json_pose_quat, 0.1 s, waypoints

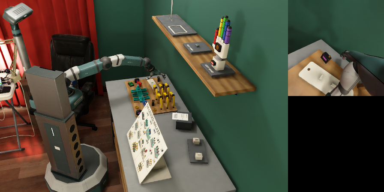R 662 -508 64, 6 14 -99, 61 -79 -8, 96, tips 15 -36 106, 21 130 107, 4 131 108. Base. Camera -1180 -1104 1258, 76 29 -58, 36 -93 0
{"arm": {"position": [0.662, -0.508, 0.064], "rotation": [0.057, -0.945, -0.318, -0.048], "gripper": 0.096, "thumb": [0.015, -0.036, 0.106], "index": [0.021, 0.130, 0.107], "middle": [0.004, 0.131, 0.108]}, "base": [0.000, 0.000, 0.000]}

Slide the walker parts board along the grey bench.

{"arm": {"position": [0.656, -0.523, 0.022], "rotation": [0.056, -0.945, -0.318, -0.048], "thumb": [0.015, -0.037, 0.106], "index": [0.021, 0.130, 0.108], "middle": [0.004, 0.130, 0.108]}, "base": [0.001, 0.000, 0.001]}
